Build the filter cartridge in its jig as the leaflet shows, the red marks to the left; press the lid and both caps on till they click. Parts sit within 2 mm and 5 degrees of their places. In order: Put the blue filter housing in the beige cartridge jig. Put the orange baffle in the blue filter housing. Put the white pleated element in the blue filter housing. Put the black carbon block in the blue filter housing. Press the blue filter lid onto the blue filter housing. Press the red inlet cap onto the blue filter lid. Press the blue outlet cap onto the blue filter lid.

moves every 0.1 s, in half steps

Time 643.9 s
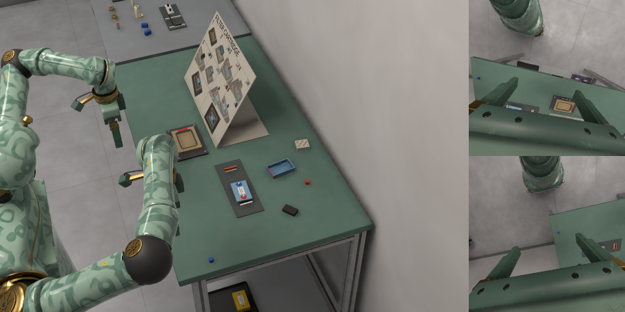C544 R447792496500600499468501595110e450735424 L399799582500600499467501594110e334755610

hold
R500504500 L500504500e504508501
R500518500e504518501 L500518500e508532504
R502534499e511536501 L502534499e511556507
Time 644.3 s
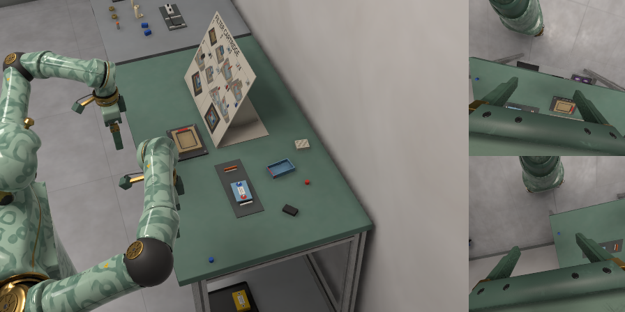C544 R447795496500600499468501595110e450737424 L399802582500600499467501594110e335758611

R503546501e515546502 L502546499e511566509
R503550501e515546502 L502550499e509562508
R500544500e513544502 L499544498498500501500e508558506
R497542499e513544502 L499542498e508560506
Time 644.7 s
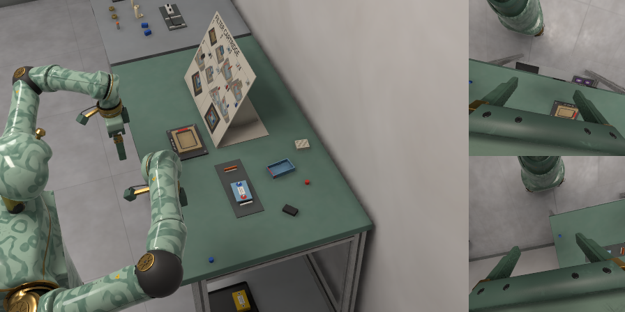C544 R447805497500600499467501595110e453747424 L400812582500600499467501594110e337772612

R497542499e515544502 L499542498e508560506
R499536498e513538502 L500538500e508552506
R497528499e509530501 L498528501e506540505
R497530499e511534501 L497530499e506544505
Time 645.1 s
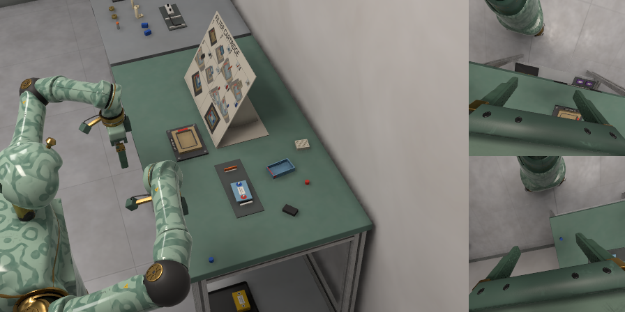C544 R447813496500600499467501595110e456756424 L400820582500600499467501594110e338784614

R497528499e511536501 L497528499e508550506
R497516499e507526502 L497518499500500500500e509542503
hold
R497496499 L497498497
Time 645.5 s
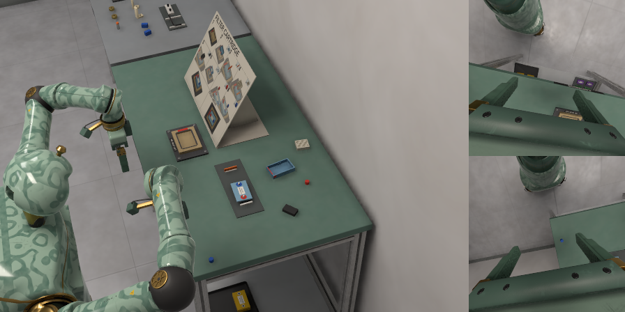C544 R447816496500600499468501595110e458761424 L400824582500600499467501594110e339792614

hold
hold
hold
B501501497
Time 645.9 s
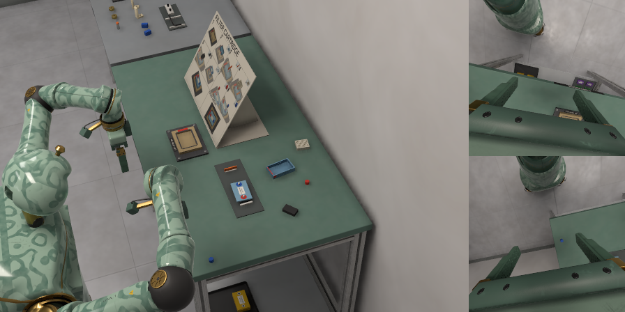C544 R447816496500600499468501595110e457761425 L399824582500600499467501594110e339792614

B504506487
B508512473
B512518459
B515523448
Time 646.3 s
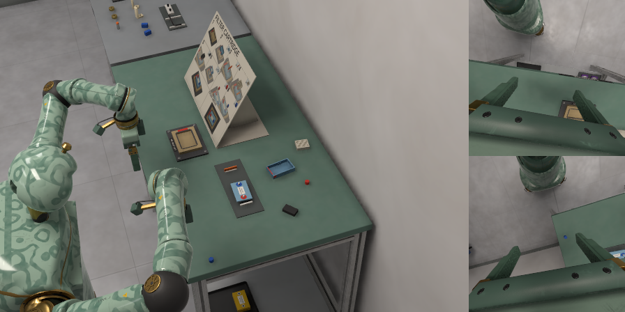C544 R451816494500600499477501597110e455761422 L412824584500600499476501597110e352792620

B518526439
B520528433
B522530429
B522531428
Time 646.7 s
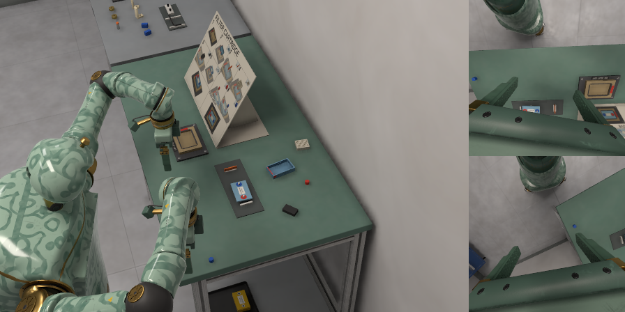C544 R458816486500600499498501600110e448761415 L439824583500600499497501600110e386792630

B521530431
B519528437
B516524446
B513519456
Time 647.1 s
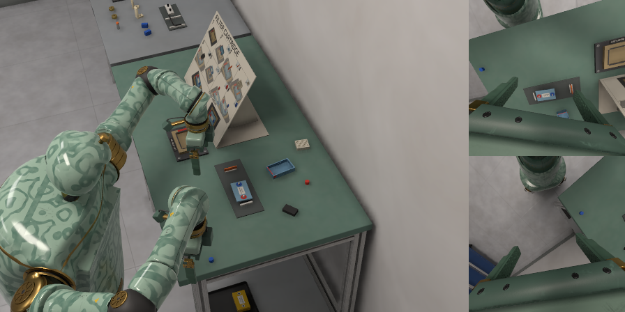C544 R463816480500600499516501599110e439761411 L462824578499600499515501599110e421792634

B509513469
B505507484
hold
hold
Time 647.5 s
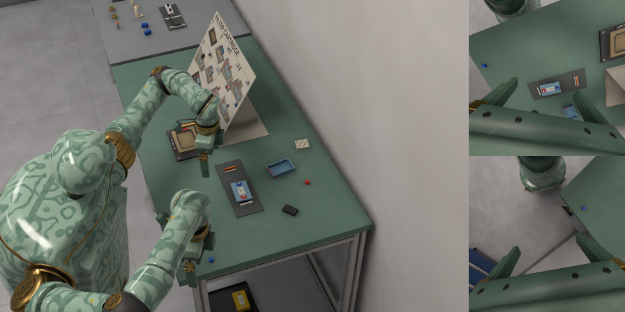C544 R464816477500600499520501598110e437761410 L467824575499600499520501598110e432792634

hold
hold
L508500504500494500466
L518500511500486500500
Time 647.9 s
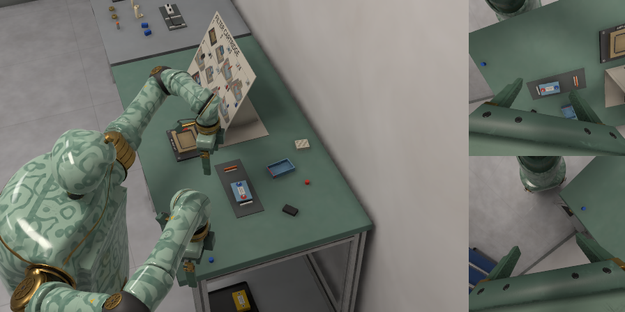C544 R464816477500600499520501598110e437761410 L468824576499600499516501599078e431792634

L531502518500482500500
L543506522500482500500
L560514530502482499500
L573520538502482499500
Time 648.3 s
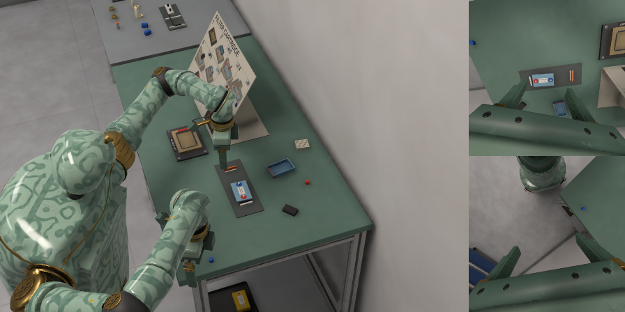C544 R464816477500600499520501598110e437761410 L479826582499600500502500600076e433792633

L578526541499482498500
L578532541499482498500
L578536541501482497500
L575538539501482497500
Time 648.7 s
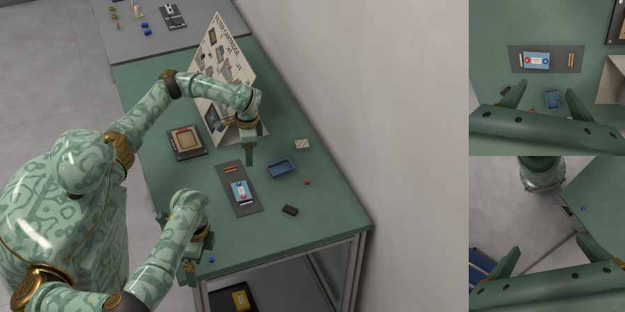C544 R464816478500600499520501598110e437761410 L496833591498600499488500599076e438793631

L575542539501480497500
L573548538501482497500
L570554537501482497500
L563556533501482496500
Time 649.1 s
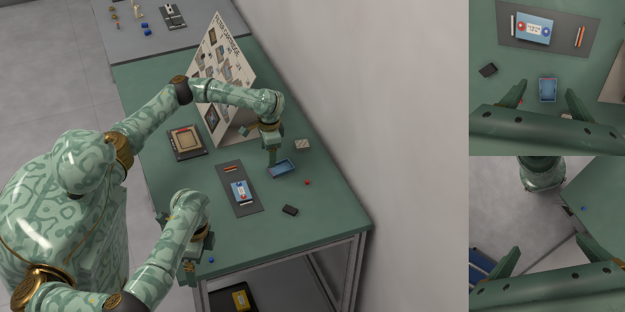C544 R464816478500600499520501598110e437761410 L512845600498600500474500597076e445796626

L550554526501482496500
L535546518501482497500
L520536511501482497500
L510526505501482497500
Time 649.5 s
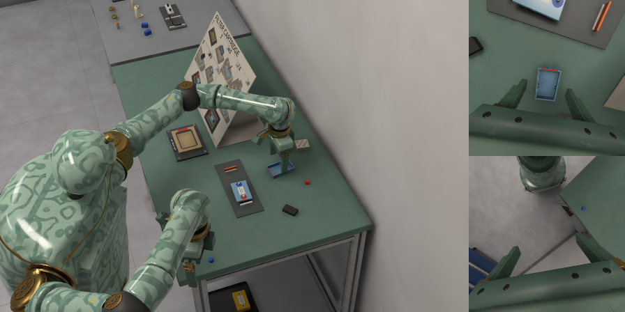C544 R464816477500600499520501598110e437761410 L519854603499600500461500592076e450799623

L504514501499484498500
L502508499499488498500
hold
hold
L498498501
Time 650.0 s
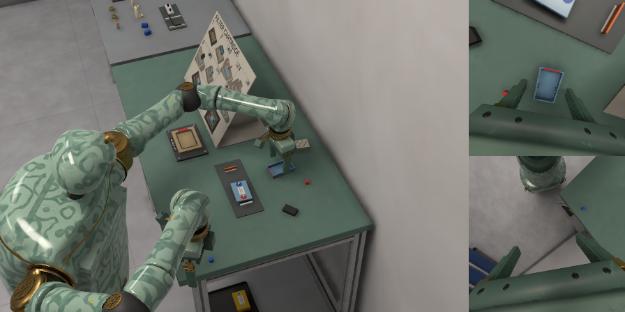C544 R464816477500600499520501598110e437761410 L519856603500600500455500589076e450800623

hold
hold
hold
hold
hold
hold
L499498498
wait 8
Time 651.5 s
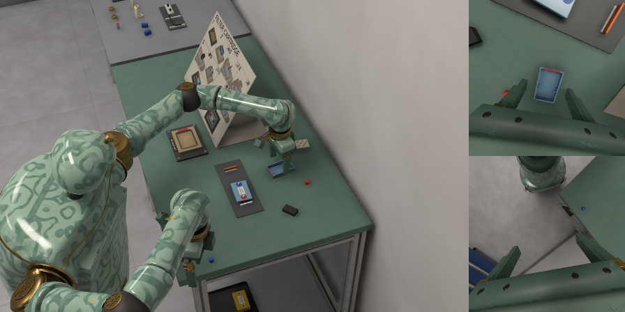C544 R464816478500600499520501598110e437761410 L519856603500600500455500589076e450800623

L501504502500500500486
L502512506
L502518506e502498499
L502522506
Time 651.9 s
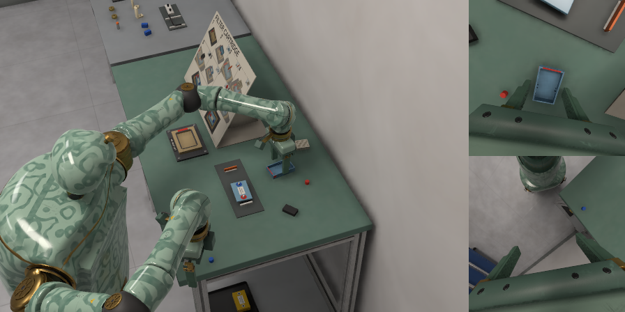C544 R464816478500600499520501598110e437761410 L519858604500600500455500589062e450800622

L501520504
L501516502
L500510500
hold
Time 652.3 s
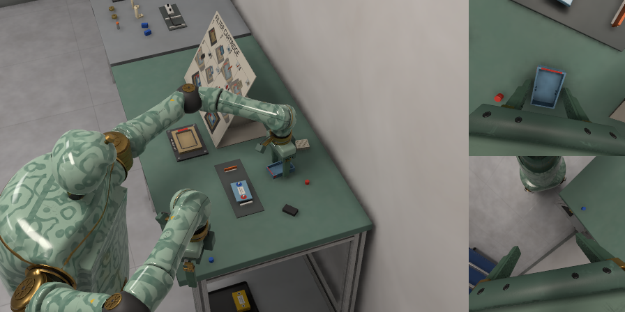C544 R464816478500600499520501598110e437761410 L520862605500600500455500589062e451801622

hold
L498500501500500500479
hold
hold
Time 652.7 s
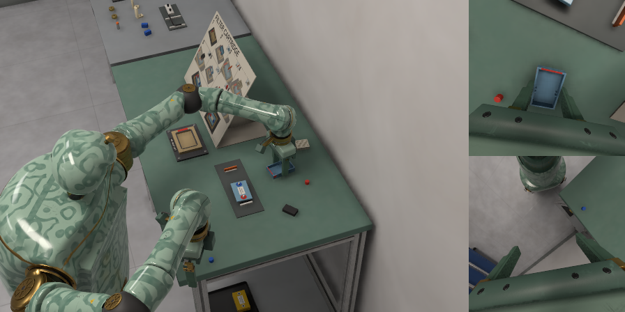C544 R464816477500600499520501598110e437761410 L520862605500600500455500589049e451801622

hold
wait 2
L500488500500500500490
L497478499
L489464497500506500500
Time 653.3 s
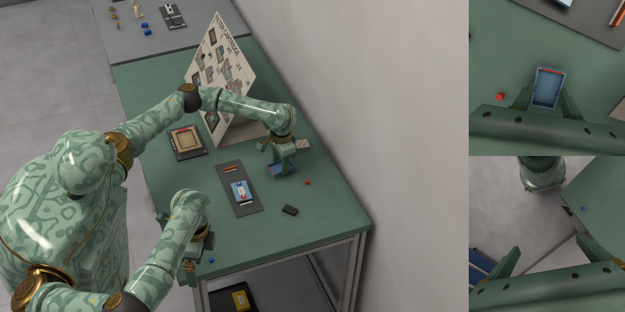C544 R464816478500600499520501598110e437761410 L520860604500600500455500589049e451800622

L475456500500514500500
L451456498500522500500
L427460500500530500500
L408466506501540502500
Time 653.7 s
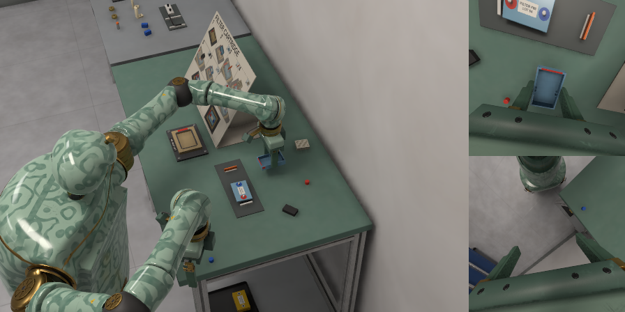C544 R464816477499600499520501598110e437761410 L510851604501600500470500595049e442798629

L397472513501548502500
L395480520499552503500
L395486526499554504500
L395490533501552502500
